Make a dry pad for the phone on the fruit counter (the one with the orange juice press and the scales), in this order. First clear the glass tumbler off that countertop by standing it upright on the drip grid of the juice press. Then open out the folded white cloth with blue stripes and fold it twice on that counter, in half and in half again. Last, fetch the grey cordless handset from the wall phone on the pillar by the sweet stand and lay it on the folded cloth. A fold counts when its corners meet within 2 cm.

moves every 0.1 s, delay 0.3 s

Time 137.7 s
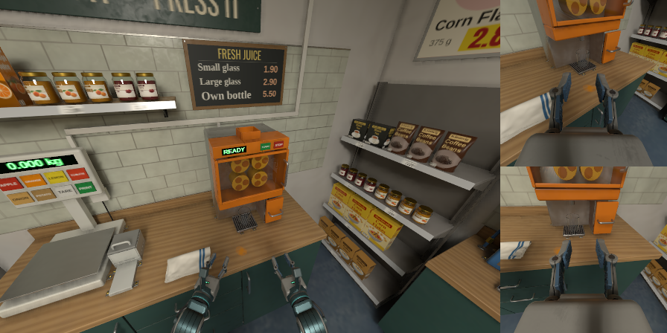C529 R535663348476510596597494525043e572711242 L475663348524510597597505476044e436711238 E500528

B522469426
B522468424
B523467421
B524466419
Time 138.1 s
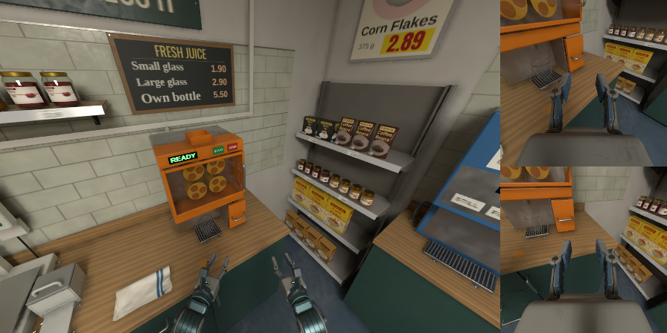C529 R535663347476510596597494525043e571711241 L475663348524510597597505476044e436711237 E500528

B524465418
B524464417
B525464416
R502498498 B525464415
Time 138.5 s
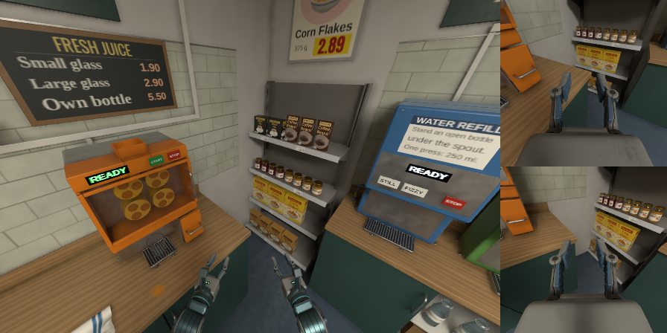C529 R535663347476510596597494525043e571711241 L475663347524510597597505476044e436711237 E500528

B525464414
B525464414
B525463414
B525463414
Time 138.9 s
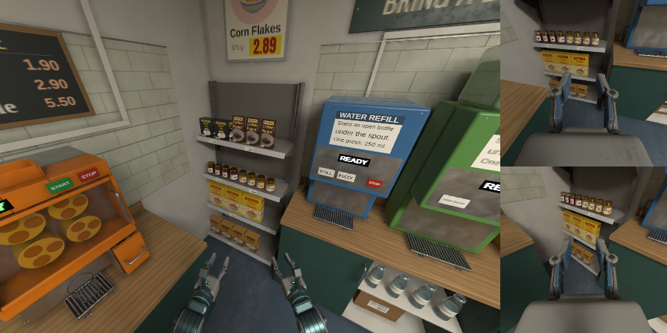C529 R535663347476510596597494525043e571711241 L475663347524510597597505476044e435711237 E500529

B525464414
B525464415
B525464416
B524465417
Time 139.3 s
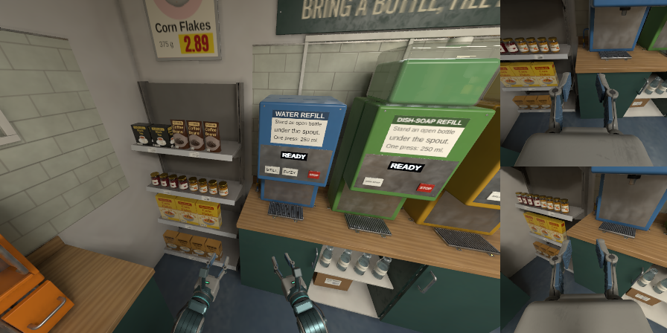C529 R535663347476510596597494525043e571711241 L474663347524510597597505476044e435711237 E500529

B524466418
B524466420
B523467422
B522468425
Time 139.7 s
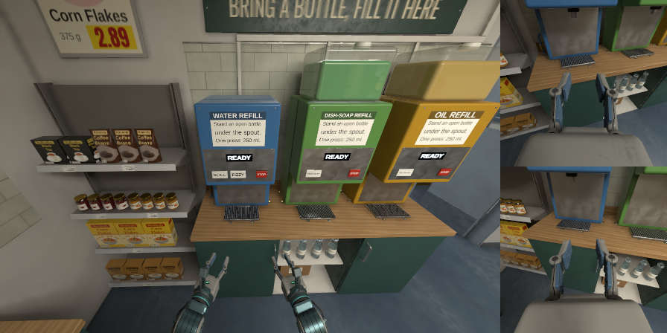C529 R535663347476510596597495525043e571711241 L474663347524510597597505476044e435711237 E500529

B521470427
B521471430
B520472432
B520472435
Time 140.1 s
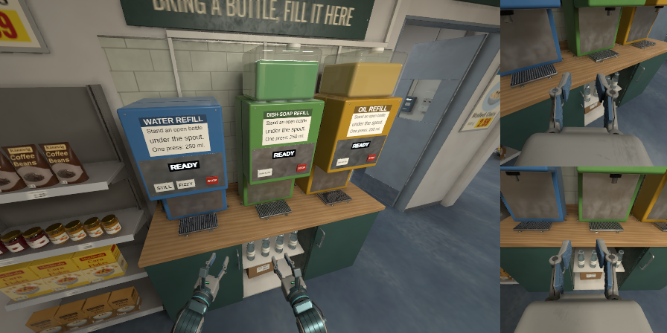C529 R534663347476510596597495525043e570711241 L474663347524510597597505476044e435711237 E500529

B519474438
B518476442
B516477446
B515479449
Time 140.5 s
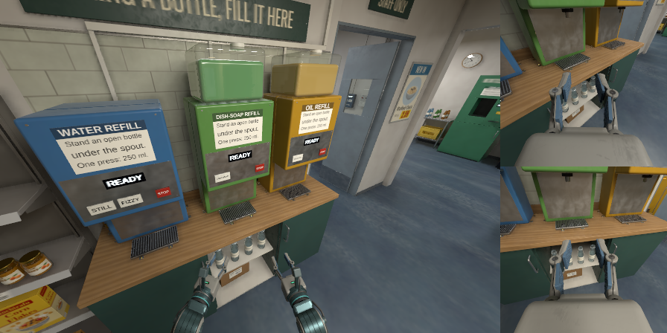C529 R534663347476510596597494525043e571711241 L474663347524510597597505476044e435711238 E500529

B514481453
B513483457
B512484461
B511486466
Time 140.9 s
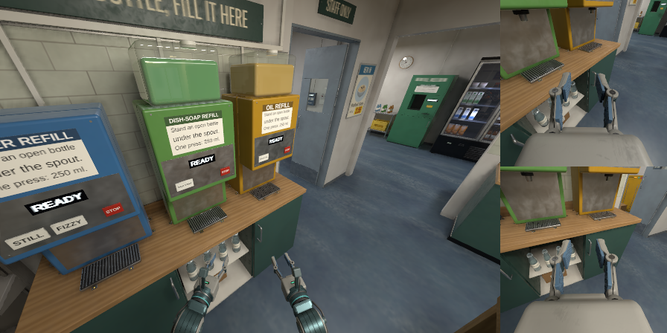C529 R534663347476510596597495525043e570711241 L474663347524510597597505476044e435711238 E500529

B509488470
B508489474
B507491479
B505494484
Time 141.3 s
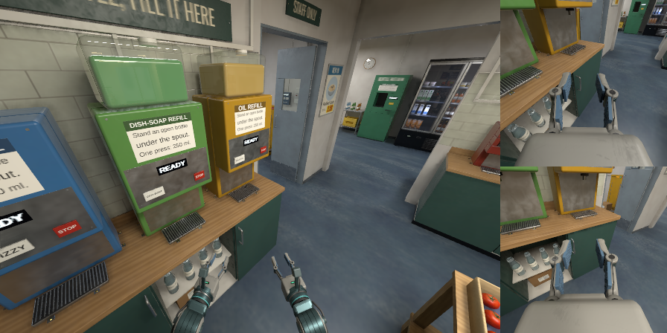C529 R534663347476510596597495525043e571711241 L474663347524510597597505476044e435711239 E500529

B504496488
B502497493
B501499497
B504499497
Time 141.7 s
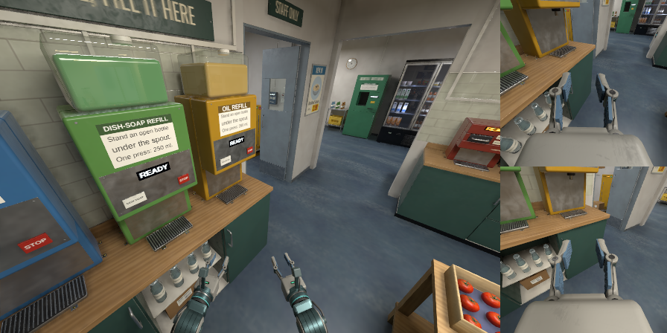C529 R534663347476510596597495525043e571711241 L473663347524510597597505476044e435711240 E500529

B511499494
B518499490
B524498485
B531497480
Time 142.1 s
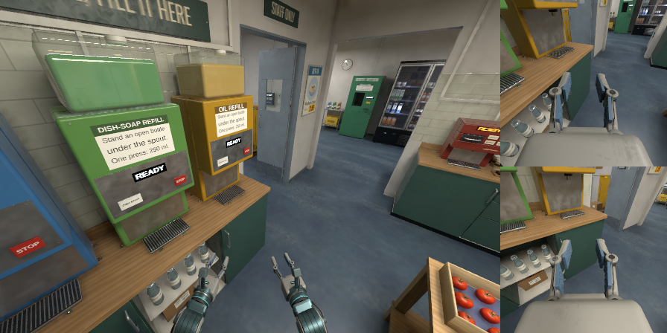C529 R534663348476510597597494525043e572711242 L474663348524510597597505476044e436711241 E500528

B538496476
B544496473
B549495469
B554494466
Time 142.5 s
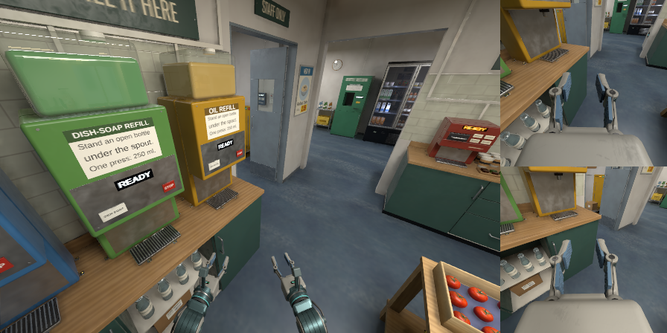C529 R534663348476510597597494525043e572711241 L474663348524510597597505476044e437711239 E500528

B558494463
B562493461
B566493459
B569492457
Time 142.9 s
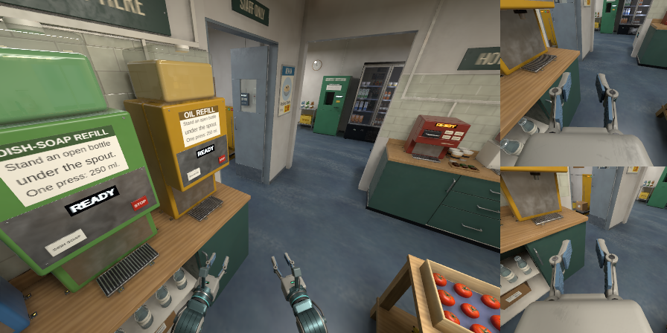C529 R535663348476510597597494525043e572711240 L474663348524510597597505476044e437711237 E500528

B570492456
B571492455
B571492454
B570492455
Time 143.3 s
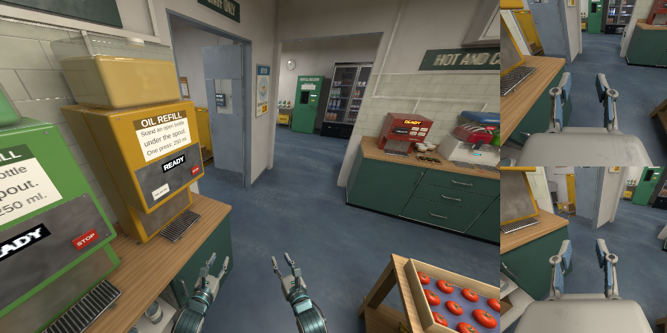C529 R535663348476510596597494525043e573711238 L474663348524510597597505476044e437711236 E500528

B570492456
B569492457
B566492458
B563493460
